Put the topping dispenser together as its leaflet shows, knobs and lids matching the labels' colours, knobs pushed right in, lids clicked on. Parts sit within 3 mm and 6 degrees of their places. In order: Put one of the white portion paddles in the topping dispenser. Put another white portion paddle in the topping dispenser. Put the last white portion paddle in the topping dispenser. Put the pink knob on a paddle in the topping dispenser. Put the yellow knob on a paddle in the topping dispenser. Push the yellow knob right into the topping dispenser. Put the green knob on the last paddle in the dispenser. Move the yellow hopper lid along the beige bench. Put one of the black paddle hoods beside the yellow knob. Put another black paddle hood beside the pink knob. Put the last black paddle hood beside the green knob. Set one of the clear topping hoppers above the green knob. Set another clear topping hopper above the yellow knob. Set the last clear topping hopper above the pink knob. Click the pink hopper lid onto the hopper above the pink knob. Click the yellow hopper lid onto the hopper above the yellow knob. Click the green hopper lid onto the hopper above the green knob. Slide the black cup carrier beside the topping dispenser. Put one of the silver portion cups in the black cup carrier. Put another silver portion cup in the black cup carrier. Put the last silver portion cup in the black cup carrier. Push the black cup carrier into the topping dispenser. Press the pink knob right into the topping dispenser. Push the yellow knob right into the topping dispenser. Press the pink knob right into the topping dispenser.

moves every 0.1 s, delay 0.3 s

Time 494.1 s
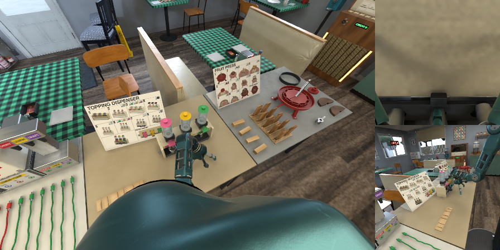C554 R513707336499600503400499507148t500391635i594554638m406554638e495644270 E475555

R499501502
R499501501
R499501501
R499500501
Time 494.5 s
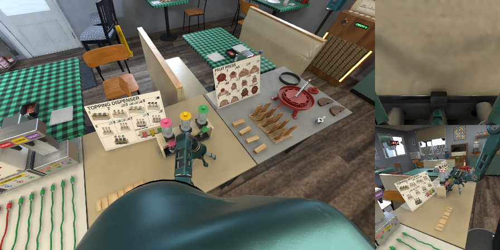C554 R512707337499600503400499507148t500391635i594554638m406554638e495644271 E475555

R499500501
hold
hold
R500500500
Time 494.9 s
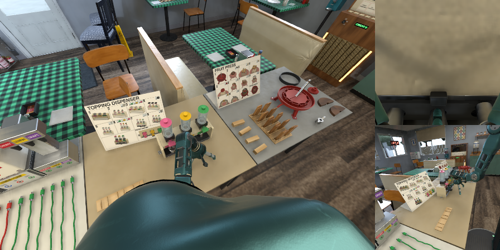C554 R512707337499600503400499507148t500391635i594554638m406554638e495644271 E475555

Rm499501499
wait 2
R501499499m498501499
R502498498
R503497496
R504497494m501500500
R509497495
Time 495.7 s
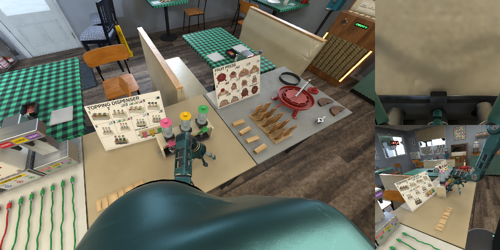C554 R512707337499600503400499507148t500391635i594554638m405555637e495644271 E475555

R514497497
R520497501
R524498504
R524500507
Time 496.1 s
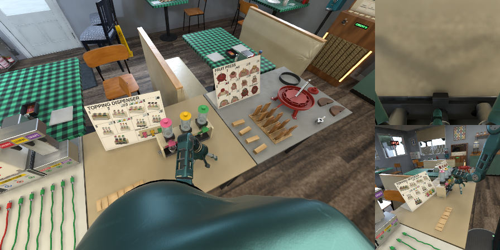C554 R515706335499600503400499507148t500391635i594554638m406554638e495644269 E475555

R523501508
R521501508
R520501509
R520501510
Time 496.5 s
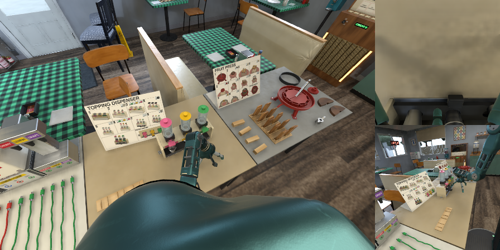C554 R525706337498600503400498507148t500391635i594554638m407554638e498644271 E475555

R519501511
R515501509
R510501506
hold
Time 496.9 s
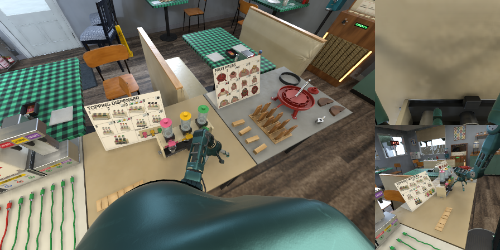C554 R535706342498600503400498507148t500391635i594554638m407554638e502641278 E475555

R501500500
hold
hold
R500500501
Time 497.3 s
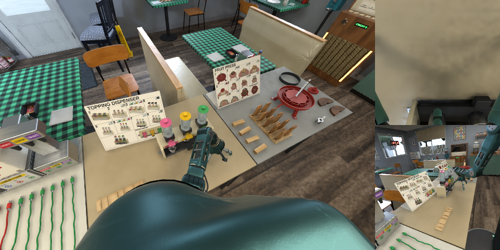C554 R537706344499600503400498507148t500391635i594554638m407554638e504640280 E475555

R499500503
R498500504
R498501505
R498501505
R499500504
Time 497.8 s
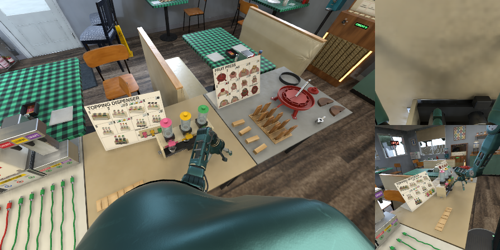C554 R537706344499600503400499507148t500391635i594554638m407554638e504640281 E475555

R499500503
R498501503
R498501502
R499500502
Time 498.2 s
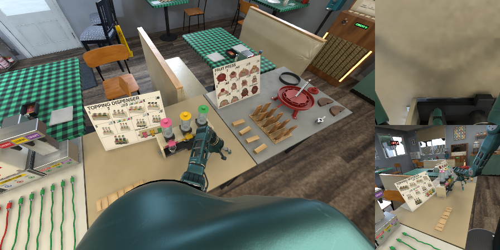C554 R537707346499600503400499507148t500391635i594554638m407554638e504639282 E475555

R499500502
R499501502
hold
R499501501
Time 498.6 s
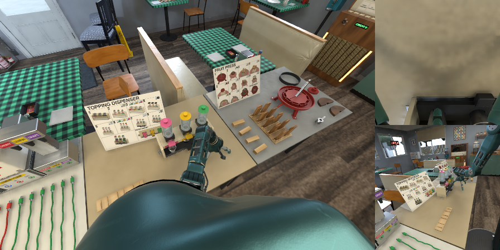C554 R536707347499600503400499507148t500391635i594554638m407554638e504638283 E475555

R499501502
hold
R499501501
R499501501
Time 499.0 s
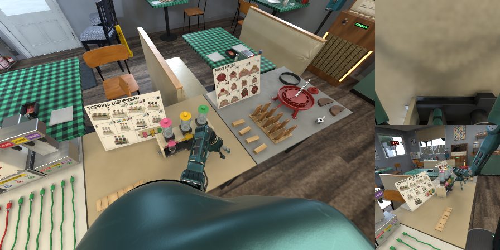C554 R536707348499600503400499507148t500391635i594554638m407554638e504638284 E475555

hold
hold
hold
hold
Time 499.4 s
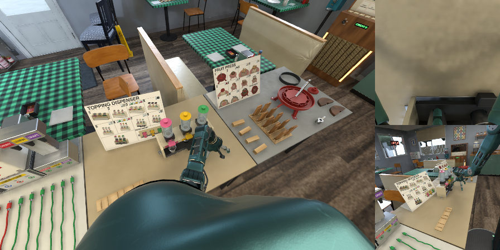C554 R535708348499600503400499507148t500391635i594554638m407554638e504638285 E475555

hold
hold
R500501500
hold
R499499501
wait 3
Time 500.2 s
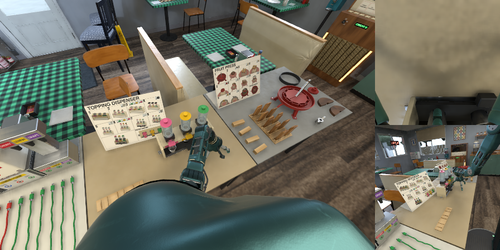C554 R535708348499600503400499507148t500391635i594554638m407554638e504638285 E475555

R500499500
hold
hold
hold
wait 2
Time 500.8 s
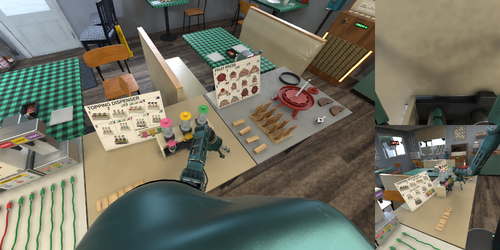C554 R535707349499600503400499507148t500391635i594554638m407554638e503638285 E475555

hold
R500501501
R499501501
hold
hold
R500500501
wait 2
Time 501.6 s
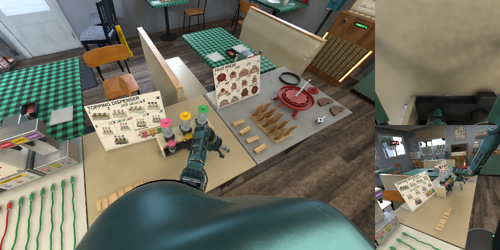C554 R535708349499600503400499507148t500391635i594554638m407554638e503637285 E475555

Rm498501499
hold
hold
R500499498m498501498
R501498496
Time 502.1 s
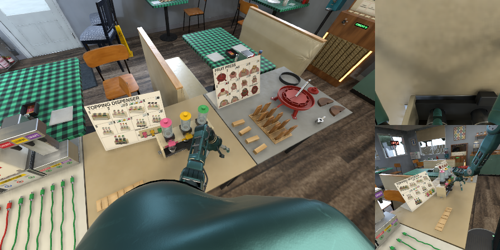C554 R535708349499600503400499507148t500391635i594554638m407554638e503637286 E475555

R501496494
R501495491m499500500
R498495488
R494496486
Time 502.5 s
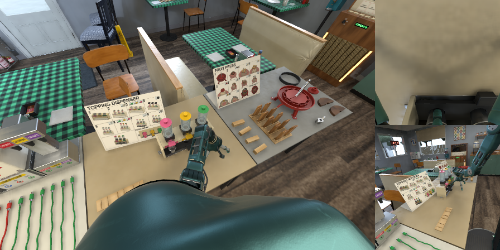C554 R535707348499600503400499507148t500391635i594554638m405555637e503638285 E475555

R486497483
R480498480m501499500
R476499479
R475500479
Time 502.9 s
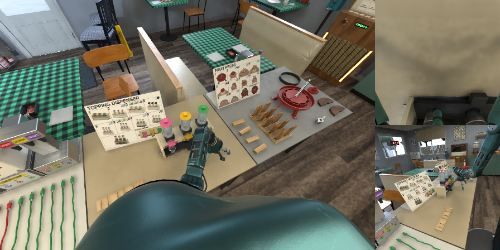C554 R534705344499600503400499507148t500391635i594554638m404555637e502640279 E475555

R473500479
R470500479
R467500479
R467501481500500501500
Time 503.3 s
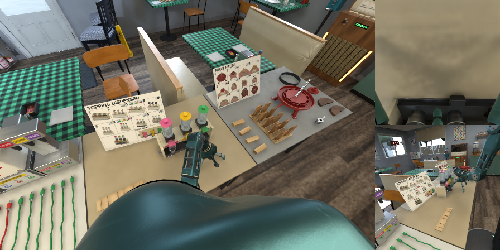C554 R525705335499600503400499507148t500391635i594554638m406554638e498644269 E475555

R470502482
R473503483500500501500
R476503487
R477503491
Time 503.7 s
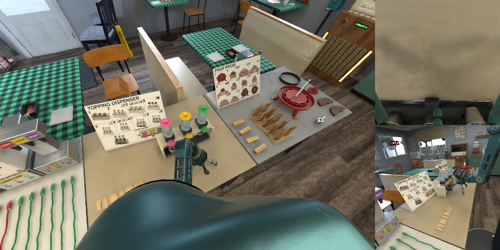C554 R511705326499600503400499507148t500391635i594554638m407554638e494647259 E475555

R478503493501500501500
R479503493
R484502494
R489501496
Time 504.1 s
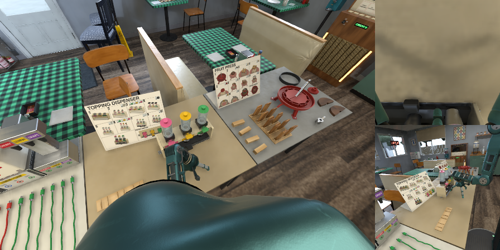C554 R499706320499600504400499507148t500391635i594554638m407554638e493647253 E475555

R495501498
hold
hold
R500500500
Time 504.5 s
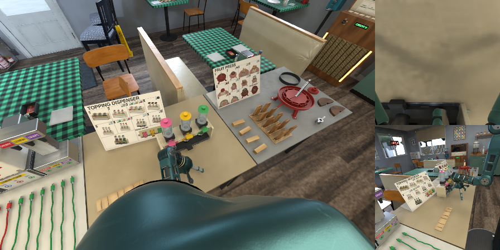C554 R493707318498600505400498507148t500391635i594554638m407554638e493647252 E475555

hold
R499500501
R499501502
R498501504
R497501505
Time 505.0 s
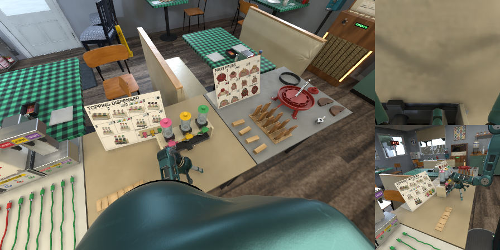C554 R492707317498600505400498507148t500391635i594554638m407554638e493647253 E475555

R497500504
R497500503
R498500503
R499500503
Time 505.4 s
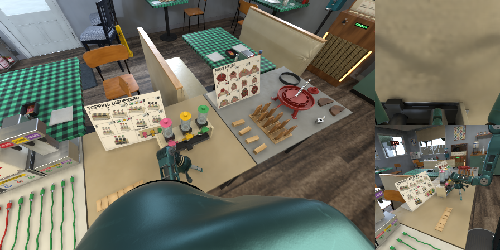C554 R491707319498600505400498507148t500391635i594554638m407554638e492647254 E475555

R499500503
R499500503
R498500504
R498500504
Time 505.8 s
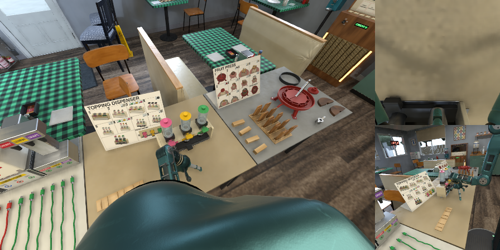C554 R491707320498600505400498507148t500391635i594554638m407554638e492647255 E475555

R498499504
R498499503
R498500503
R498500503
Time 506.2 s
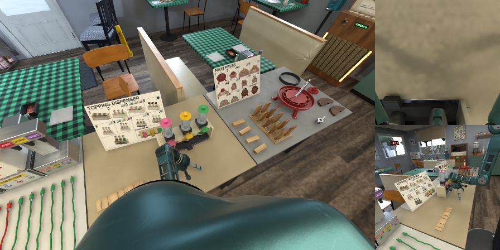C554 R490707322498600505400498507148t500391635i594554638m407554638e491647257 E475555

R498500503
R499500503
R500500503
R500499503
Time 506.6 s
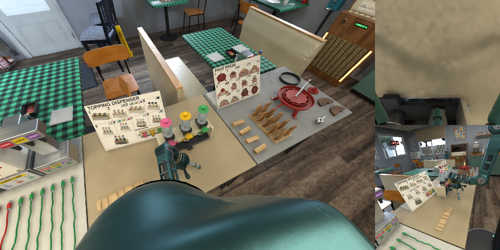C554 R489707323498600505400498507148t500391635i594554638m407554638e491647258 E475555

hold
R500500500
hold
hold
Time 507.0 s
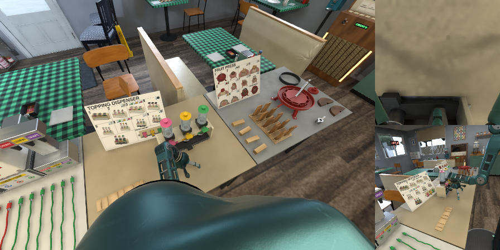C554 R489707324498600505400498507148t500391635i594554638m407554638e490646260 E475555

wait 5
R500501501
hold
R499501501
R499501501
R499501502
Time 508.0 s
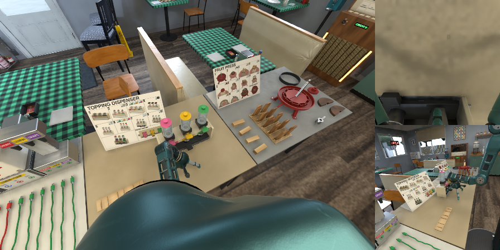C554 R489707325498600505400498507148t500391635i594554638m407554638e490646260 E475555

hold
R499500502
R499501502
R499501502
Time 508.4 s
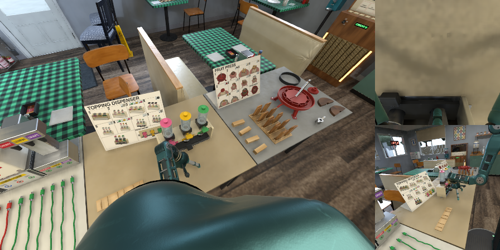C554 R489708325498600505400498507148t500391635i594554638m407554638e490646260 E475555

R499501502
R498501502
hold
hold
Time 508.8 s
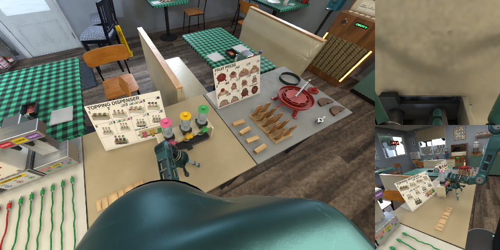C554 R488708326498600505400498507148t500391635i594554638m407554638e490646261 E475555

R500499500
hold
hold
hold
